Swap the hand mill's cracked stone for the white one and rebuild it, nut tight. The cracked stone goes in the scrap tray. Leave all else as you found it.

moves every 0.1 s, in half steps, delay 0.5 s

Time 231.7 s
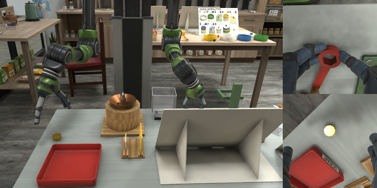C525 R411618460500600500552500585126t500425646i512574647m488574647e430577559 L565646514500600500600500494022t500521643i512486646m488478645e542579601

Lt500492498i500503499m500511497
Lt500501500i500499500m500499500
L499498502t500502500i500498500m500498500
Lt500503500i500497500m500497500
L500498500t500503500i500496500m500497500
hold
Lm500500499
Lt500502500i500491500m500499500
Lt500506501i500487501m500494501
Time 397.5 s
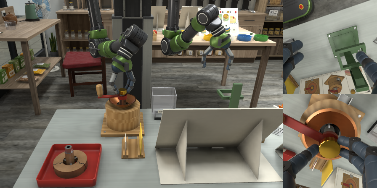C525 R479605489501600500582499557032t500473645i512522647m488522647e444578565 L587586520499600500594501466092t500555646i512446647m488446647e542580589

R499498502500488500500
R499500502500466500500
R499500502500436500500
R496500502498406499500
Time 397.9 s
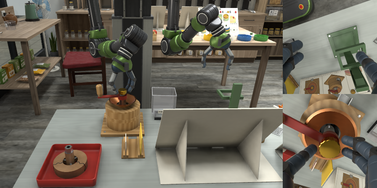C525 R479605489501600500582499557042t500470645i512529647m488529647e445578564 L587586520499600500594501466092t500555646i512446647m488446647e542580589

R496498502498384499500
R499498502498374499500
R500496500497382498500
R500498500497400498500
R500498500497430498500
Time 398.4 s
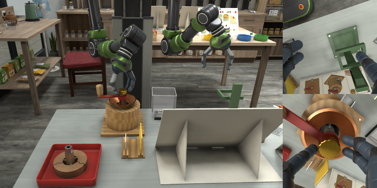C525 R479605489501600501571499570042t500470645i512529647m488529647e443578566 L587586519499600500594501466092t500555646i512446647m488446647e542580589

R499498502498462499500
R498498503498484499500
hold
R499500502
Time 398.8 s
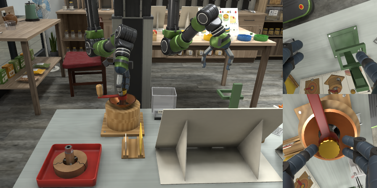C525 R479605489500600502510498599042t500470645i512529647m488529647e437580574 L587586520499600500594501466092t500555646i512446647m488446647e542580589

hold
hold
hold
Rt500504500i500495500m500495500
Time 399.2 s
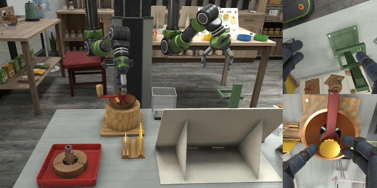C525 R479605489501600501479500598042t500470645i512529647m488529647e435580576 L587586519499600500594501466092t500555646i512446647m488446647e542580589

Rt500505500i500494500
Rt500505500m500495500
Rt500505500i500494500m500495500
Rt500499500i500494500m500495500
Rt500499500i500494500m500495500
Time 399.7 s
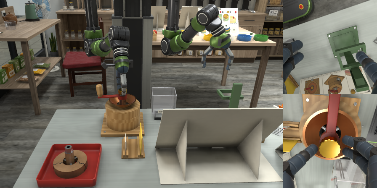C525 R479605489501600500479500598042t500470645i512529647m488529647e435580576 L587586519499600500594501466092t500555646i512446647m488446647e542580589

R498498503500502500500t500502499i500498499m500499499
R499498502500512500500t500509498i500495498m500496499
R499500502500524500500t500515496i500492497m500493498
R499500502500540500500t500518494i500488496m500489496
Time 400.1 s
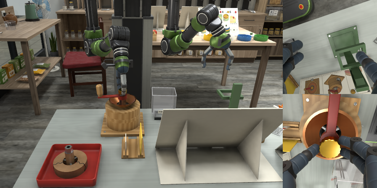C525 R479605489501600500479500598031t500475646i512523647m488523647e435580576 L587586519499600500594501466092t500555646i512446647m488446647e542580589

R499500502500554500500
R501498503500564500500m500489496
R500498504500568500500i500488496
R500498504500570500500
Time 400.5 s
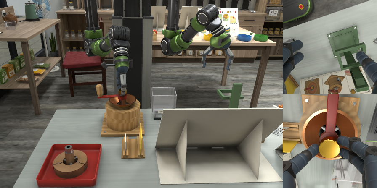C525 R479605489501600500483500598029t500475645i512521647m488521647e435580576 L587586520499600500594501466092t500555646i512446647m488446647e542580589

R498498503500572500500
R498498503502572501500
R500498504502570501500
R500498504501566503500
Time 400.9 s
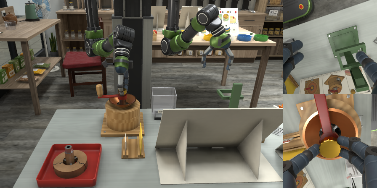C525 R479605489501600500514500599028t500476645i512521647m488521646e436580574 L587586519499600500594501466092t500555646i512446647m488446647e542580589

R500498504499558502500
R501498503500548500500
R501498503500538500500
R501498503502526501500
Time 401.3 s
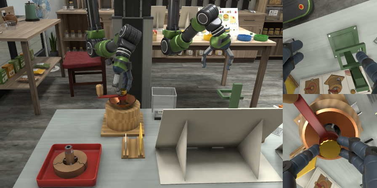C525 R479605489501600500553499585027t500476645i512520647m488521646e440579570 L587586519499600500594501466092t500555646i512446647m488446647e542580589

Rt500512497i500491498m500492498
Rt500504499i500497499m500497499
Rt500499500i500501500m500501500
Rt500498500i500502500m500502500
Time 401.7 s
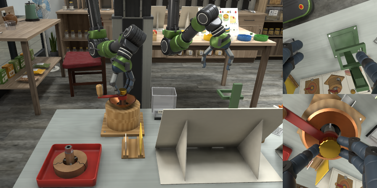C525 R479605489501600500577500563027t500476645i512520646m488520646e443578566 L587586519499600500594501466092t500555646i512446647m488446647e542580589

Rt500497500i500503500m500503500
Rt500497500i500504500m500504500
Rt500495500i500507500m500506500
Rm500505500
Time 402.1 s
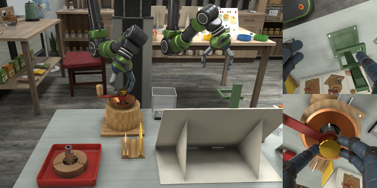C525 R479605489500600500583500556029t500475645i512521647m488521646e445578564 L587586519499600500594501466092t500555646i512446647m488446647e542580589

Rt500499500m500504500
hold
R497498501498496499500
R496498502498476499500
R498500503500450500500
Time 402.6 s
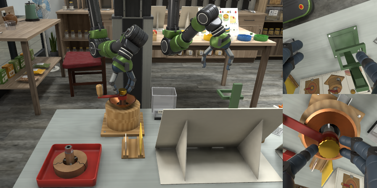C525 R479605489500600500583500556037t500471645i512525647m488525646e445578564 L587586520499600500594501466092t500555646i512446647m488446647e542580589

R498500503500418500500
R499498502500394500500
R497498501498378499500
R497498501498376499500
